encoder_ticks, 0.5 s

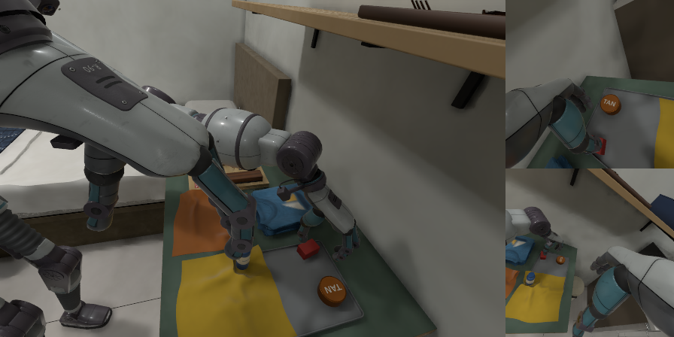R joints 87 53 -57 122 -126 92 -122, 666 -196 395, 0 -1 -100, 100 0 0, 119, tips 21 -14 152, 30 130 154, 6 130 155. L joints 71 9 -41 56 33 -62 8, 942 26 100, -3 1 -100, -94 34 3, 68, tips 22 -14 153, 34 -102 154, 10 -102 154. Torso joints 515. Base. Camera 748 -351 590, 0 81 -59, 99 6 8
3033,2655,1399,3439,615,3092,663,119,21,-14,152,30,130,154,6,130,155,2860,2152,1578,2683,2420,1348,2140,68,22,-14,153,34,-102,154,10,-102,154,515,0,0,2048

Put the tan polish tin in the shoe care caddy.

3032,2655,1399,3440,615,3091,663,119,21,-13,152,30,130,154,6,130,155,2915,2043,1569,2501,2317,1421,2254,68,21,-14,153,34,-102,154,9,-103,154,515,0,0,2048
